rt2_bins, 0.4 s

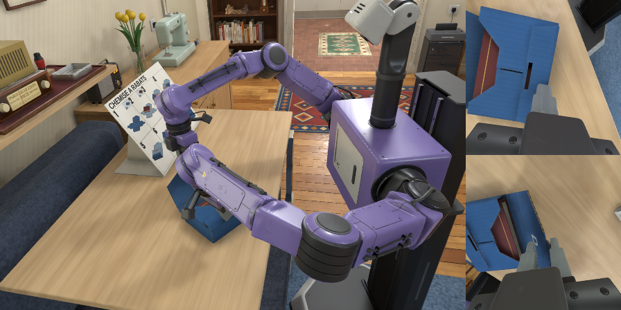R 573 -82 108, -5 6 -100, 62 -78 -7, 23. L 471 84 61, -26 -22 -94, -64 77 -1, 0. Base. Camera 457 772 685, -2 -84 -54, -100 7 -7

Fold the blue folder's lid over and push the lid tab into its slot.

0 131 124 131 110 112 129 228 128 128 128 128 128 128 244 128 128 128
